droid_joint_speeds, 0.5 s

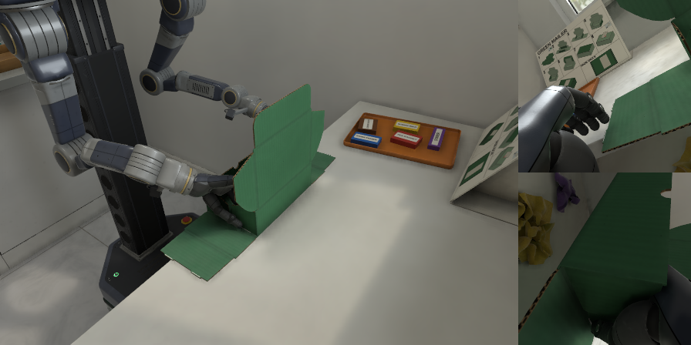R joints 5 2 -5 99 41 -56 -111, 517 -109 18, 75 -7 -65, 9 100 0, 0, tips 14 38 125, 20 51 124, 4 52 126, -12 52 122, -28 51 109. L joints 9 -28 2 111 16 -13 -11, 427 249 8, 55 1 -84, -82 -17 -54, 60, tips 15 -9 124, 21 -84 125, 4 -84 125, -13 -85 122, -28 -87 109. Torso joints 531. Base. Camera 929 -551 565, -51 64 -57, 80 60 -4

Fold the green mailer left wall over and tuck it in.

[0.00, 0.00, 0.00, 0.00, 0.00, 0.00, 0.00, 1.00, 0.000, 0.000, 0.000, 0.000, 0.000, 0.000, 0.000, 0.000, 0.000, 0.000, 0.000, 0.000, 0.000, 0.000, 0.000, 0.16, 0.30, -0.13, -0.10, -0.06, -0.20, 0.14, 0.38, 0.000, 0.000, 0.000, 0.000, 0.000, 0.000, 0.000, 0.000, 0.000, 0.000, 0.000, 0.000, 0.000, 0.000, 0.000, 0.000, 0.000, 0.000, 0.000]
